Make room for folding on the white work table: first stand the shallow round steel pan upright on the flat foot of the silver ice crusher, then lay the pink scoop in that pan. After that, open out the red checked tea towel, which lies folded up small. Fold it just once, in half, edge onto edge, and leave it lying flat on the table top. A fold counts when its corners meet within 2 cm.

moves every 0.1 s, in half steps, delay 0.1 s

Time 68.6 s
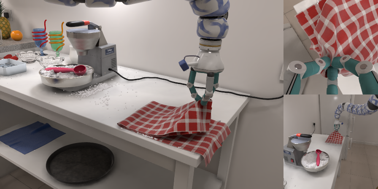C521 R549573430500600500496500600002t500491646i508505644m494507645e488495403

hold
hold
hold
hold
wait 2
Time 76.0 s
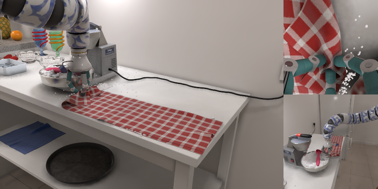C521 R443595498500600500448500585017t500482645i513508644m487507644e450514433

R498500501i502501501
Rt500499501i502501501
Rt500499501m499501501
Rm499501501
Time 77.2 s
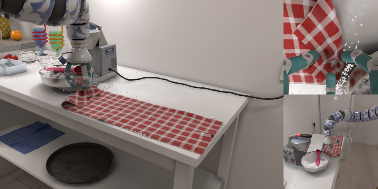C521 R445584496501600501449500586049t500467647i528516646m473516646e453508430

R526422434498506501500t500499500
R528426429499506503500
R525436436
R520450449498504501500
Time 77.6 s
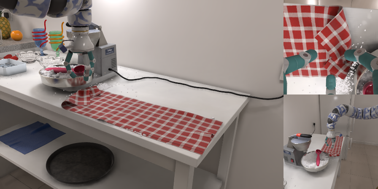C521 R449572485500600501451500587052t500466647i529517646m471517646e458500419

R512466468
R506482485500502500500
hold
hold
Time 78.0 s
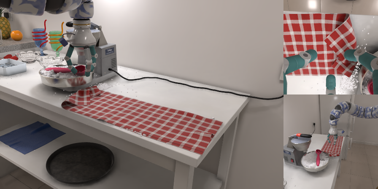C521 R451568481501600500452500588052t500466647i529517646m471517646e459498416

hold
hold
R510502486e499508485
R524508471e496518470
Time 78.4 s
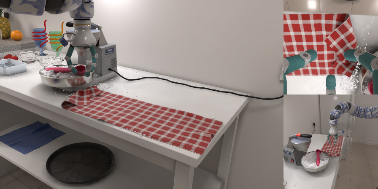C521 R452568481500600500452500588052t500466647i529517646m471517646e459498415

R542514450500502500500e499516448
R556520434e502510432
R569524423e497518423
R575528417500502500500e498516420
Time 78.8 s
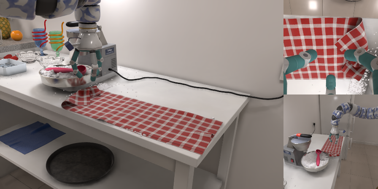C521 R460571471500600500453500588052t500466647i529517646m471517646e459501405

R575532417e495518425
R572536422499502498500e490524434
R564540429499502498500e489524444
R557542438e487530456
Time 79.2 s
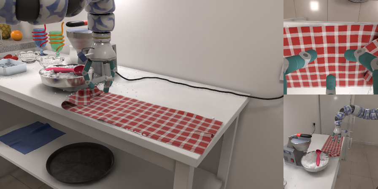C521 R473577459500600501454499589052t500466647i529517646m471517646e458505394

R554544441499502498500e488532464
R551546446e489528468
R544540455499502498500
R532532465499502498500
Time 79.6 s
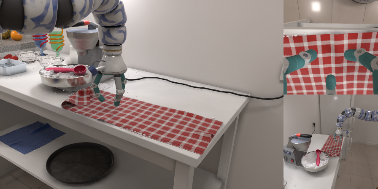C521 R482585449500600500455500589052t500466647i529517646m471517646e456509389

R521518480
hold
R503502497
hold
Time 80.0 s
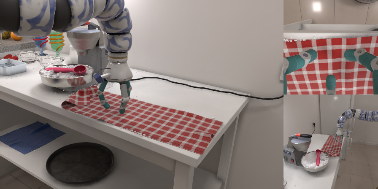C521 R485587447500600500456500590052t500466647i529517646m471517646e456510388

hold
hold
R501514497
R506530494
R508540493
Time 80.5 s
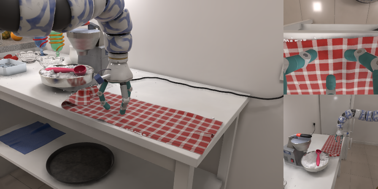C521 R485589446500600500456500590052t500466647i529517646m471517646e456511388

R506540494
R503538497
R499534498
R497524499
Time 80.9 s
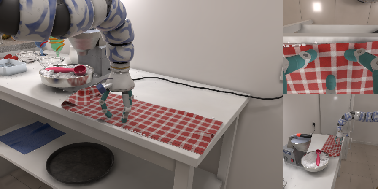C521 R486596446500600500456500590052t500466647i529517646m471517646e456514388

hold
hold
hold
Rt500505500i497498500m504498500
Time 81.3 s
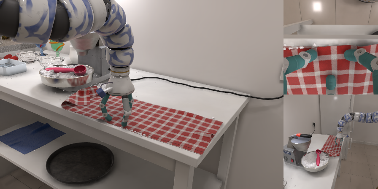C521 R486598446500600500456500590052t500466647i529517646m471517646e455515388

hold
Rt500505500i496498500m504497500
Rt500505500i497498500m504497500
Rt500505500i497498500m504497500
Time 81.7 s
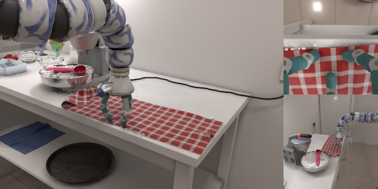C521 R486598446500600500456500590042t500472647i526515646m475514647e455515388

Rt500505500i497498500m504498500
Rt500505500i497498500m504498500
Rt500505500i497498500m504498500
Rt500505500i496498500m504498500
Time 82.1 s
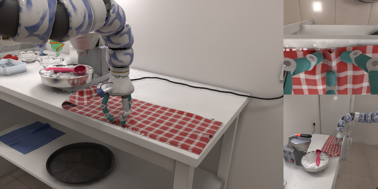C521 R486598446500600500456500590032t500478647i523513646m480512647e455514388

Rt500505500i501500500m504497500
Rt500505500m504497500
Rt500505500m505497500
Rt500506500m505497500
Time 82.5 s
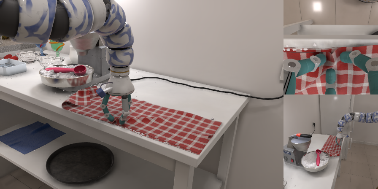C521 R486598446500600500456500590025t500484647i523513646m484509647e455514388

Rt500506500m505497500
Rt500506499m505497499
Rt500506499m505497499
Rt500506500m505498500
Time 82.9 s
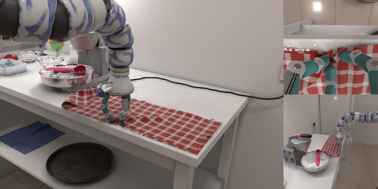C521 R486598446500600500456500590015t500491647i523514646m490505647e455514388

Rm504498500
Rt500506500m505497500
Rt500507499m506496499
Rt500508496i494497498m509494495
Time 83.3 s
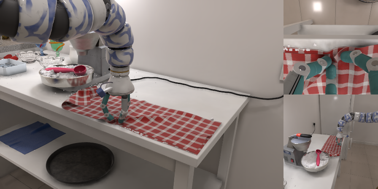C521 R486597446500600500456500590014t500493649i524513646m491506649e455514388

Rt500521487i477487489m525485481
Rt500531477i465480477m537477465
Rt500534473i467481474m540474458
Ri473483477m538472459
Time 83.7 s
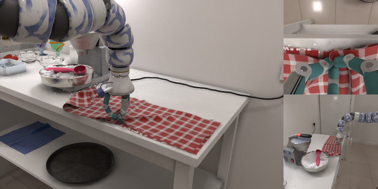C521 R486597446501600500456500590002t500497646i510507641m493509648e455514388

Ri474484478m539473458
hold
hold
R498484501
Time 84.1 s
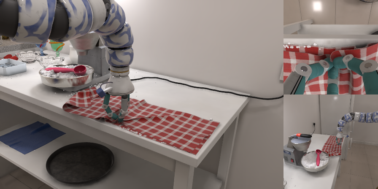C521 R486597446500600500456500590002t500497646i510507642m493509648e455514388

R499466503
R502450506
R503442509
R508434512
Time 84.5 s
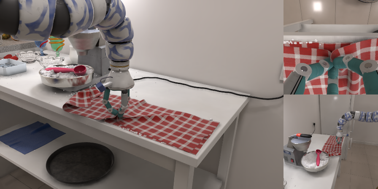C521 R486591446501600500455500590002t500497646i510507641m493509648e456511388

R510428518
R508432518
R508442516
R504464511
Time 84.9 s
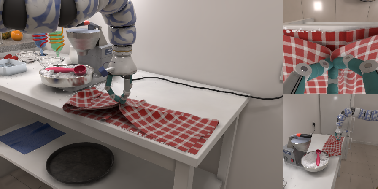C521 R488580449501600500455500590002t500497646i510507641m493509648e459507390

R502480506
hold
hold
hold
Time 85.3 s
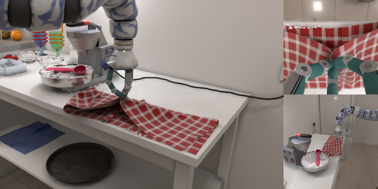C521 R488578450500600500456500590002t500497646i510507641m493509648e460506390

hold
hold
hold
hold
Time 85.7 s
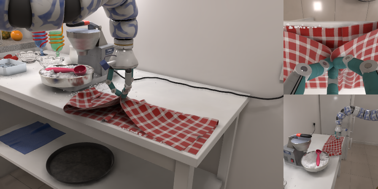C521 R488578450500600500456500590002t500497646i510507641m493509648e460506390

hold
hold
hold
hold
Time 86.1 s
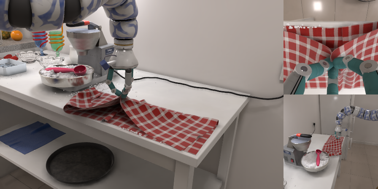C521 R488578450500600500456500590002t500497646i510507641m493509648e460506390

hold
R497498499
hold
hold
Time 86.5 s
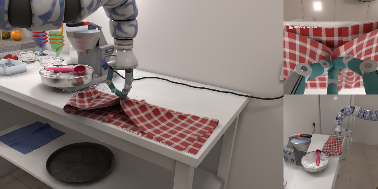C521 R488578450500600500456500590002t500497646i510507641m493509648e460506390

hold
hold
hold
hold
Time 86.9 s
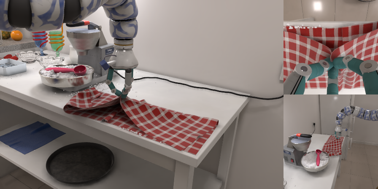C521 R488578450500600500456500590002t500497646i510507641m493509648e460506390

hold
hold
hold
hold
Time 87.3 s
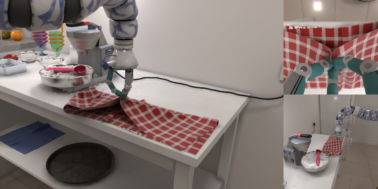C521 R488578450500600500456500590002t500497646i510507641m493509648e460506390

hold
hold
hold
hold
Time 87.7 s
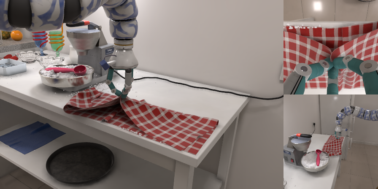C521 R488578450500600500456500590002t500497646i510507641m493509648e460506390

hold
hold
hold
hold
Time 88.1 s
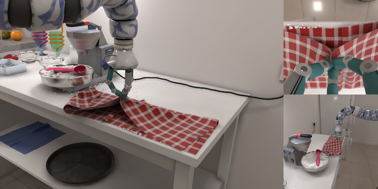C521 R488578450500600500456500590002t500497646i510507641m493509648e460506390

hold
hold
hold
hold
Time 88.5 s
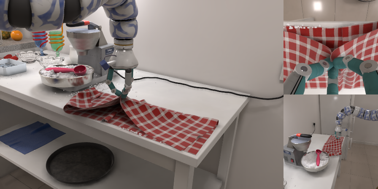C521 R488578450500600500456500590002t500497646i510507641m493509648e460506390

hold
hold
hold
hold
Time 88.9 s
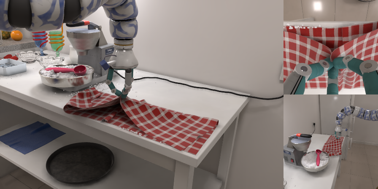C521 R488578450500600500456500590002t500497646i510507641m493509648e460506390

hold
hold
hold
R507484514
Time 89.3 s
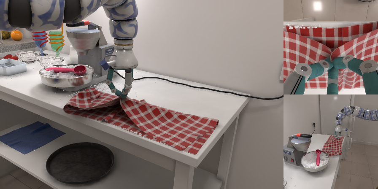C521 R488578450500600500456500590002t500497646i510507641m493509648e460506390

R517468532
R530448551e539476546
R539440563501500497500e551460554
R546438571e556450563
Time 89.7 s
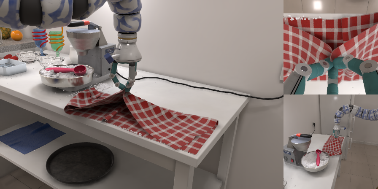C521 R493572457501600500456500590002t500497646i509507641m493509648e465503396

R550440578501500497500e555450572
R553446585503500497500e549458580
R552454588502500495500
R554464589502500495500
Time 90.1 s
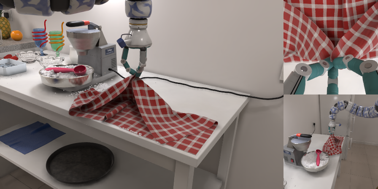C521 R502563470501600501456499590002t500497646i509507641m493509648e474496409

R555470593504500492500
R555482593504500492500
R555490593506500492500
R556498595506500492500
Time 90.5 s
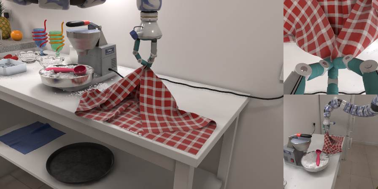C521 R513559487504600504456498590002t500497646i509507641m493509648e478494425

R557508592507500489500
R557516592507500489500
R557522592508500487500
R555532587507500489500
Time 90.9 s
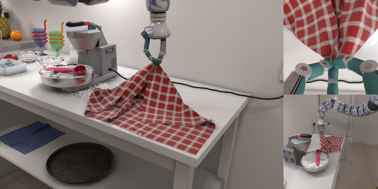C521 R521562501508599507456497590002t500497646i509507641m493509648e478494442

R552544584508500487500
R549552580508500487500
R547562575508500487500m539472457
R543572568507500489500
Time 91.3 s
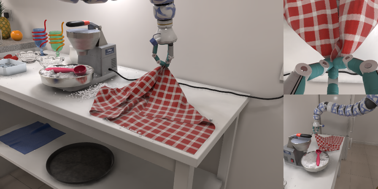C521 R530570514512599511456496589002t500497646i509507641m493509648e475496459

R537578563507500489500
R530578549507500489500
R519574538
R514568523504500492500
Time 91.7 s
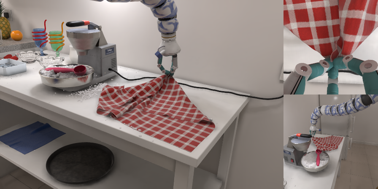C521 R536583524515598514455494589002t500497646i509507641m493509649e474496474

R510562518
R508560510502500493500
R505550509
R502534506
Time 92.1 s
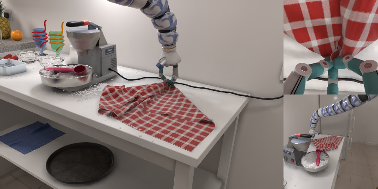C521 R538594527518597516455494589002t500497646i509507641m493509649e475496482

hold
R499502503
hold
hold
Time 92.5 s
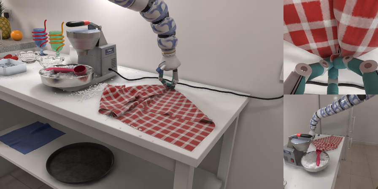C521 R538596527518597516455494589002t500497646i509507641m493509649e476496483

hold
hold
hold
Rt500528479i478485482m536474463
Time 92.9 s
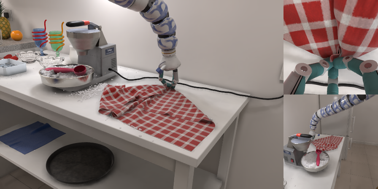C521 R538596527519597516455494589002t500497646i509507641m493509649e476496483

Rt500510490i489492493m519484481
Rt500488499i504501503m496497495
Rt500481500i510505505m487503498
Rt500481501i511507506m485506500
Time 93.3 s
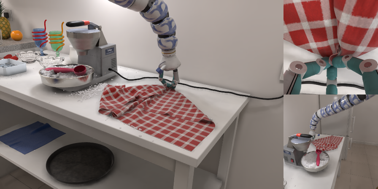C521 R538596527519597516455494589011t500487645i513507644m490506644e476496483

Rt500489501i511506504m489506502
Rt500497501i508504503m496502501
hold
Rt500501500
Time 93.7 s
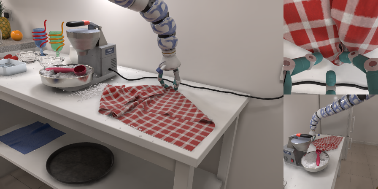C521 R538596527519597516455494589033t500476647i523513648m480512646e476496483

hold
Ri500501500
Ri499500499
hold
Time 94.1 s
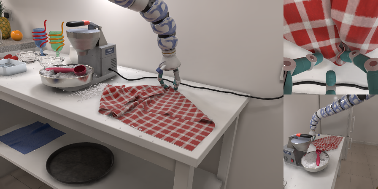C521 R538596527519597516455494589033t500477646i523513648m480512646e476496483

Ri499500499
R497496499t500496500i503502499m496502500
R494482494t500489500i510506499m491505500
R490464489i511506500e481500483
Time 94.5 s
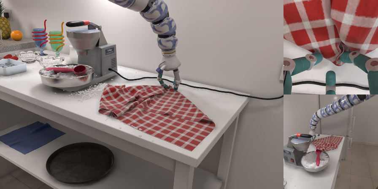C521 R538595527518597516455494589041t500472646i525515646m476514646e475496483

R487446481i509505500e477504465
R483436476i501501500
R478440467498498501500i498499500e482504441
R474446460497496503500i497498500e490498442
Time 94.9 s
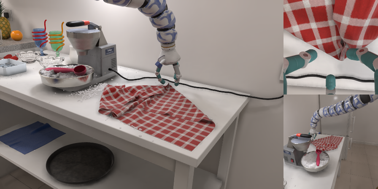C521 R536586523519597516455494589054t500466646i531518646m471517646e471497475

R469458454496496506500
R469464447496496506500
R465468440494494506500
R462472433494494506500
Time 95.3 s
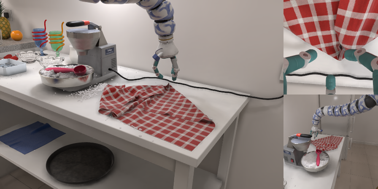C521 R532580515516598514453496588052t500466646i530517646m471517646e471498462

R459472430494494508500
R452472417493494509500
R446466406491492511500
R442464393491490511500
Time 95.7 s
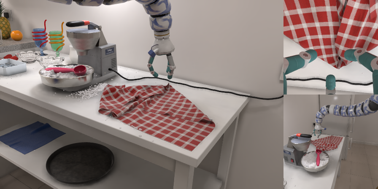C521 R525575503513599510450498587052t500466646i530517646m471517646e474497444

R439462392492490513500
R438464388490490514500e516468387
R437462393490490514500e508468396
R441464396490490514500e508470406
